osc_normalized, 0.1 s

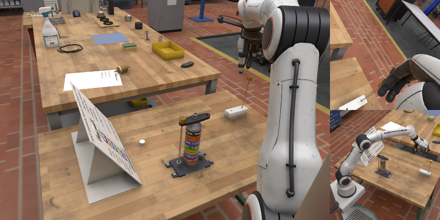R 707 -376 317, -2 0 -100, 61 -79 -1, 44, tips 21 34 177, 34 99 178, 9 99 178, -14 57 93, -30 55 85. Base. Camera -100 295 725, 78 -30 -55, -34 -94 3

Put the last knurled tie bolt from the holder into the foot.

[0.057, -0.106, -0.026, 0.003, 0.008, 0.110, 0.36, 0.000, 0.000, 0.000, 0.000, 0.000, 0.000, 0.000, 0.000, 0.000, 0.000, 0.000, 0.000, 0.000, 0.000, 0.000, 0.000, 0.000, 0.000]
